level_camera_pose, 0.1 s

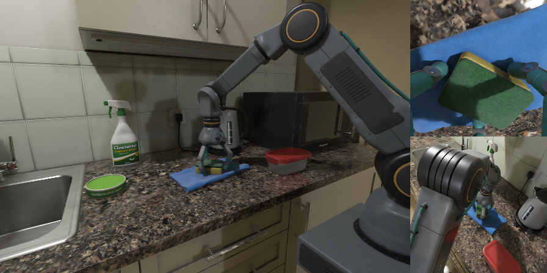R 22 268 679, 0 100 0, -99 0 16, 82, tips 0 -50 147, 42 24 147, -42 24 147. Camera 297, 0 22 97, 100 2 0
R505567420500600500401500516082t500500500i500500500m500500500

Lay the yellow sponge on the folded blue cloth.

R505567420500600500401500516094t500496499i505503499m495503499
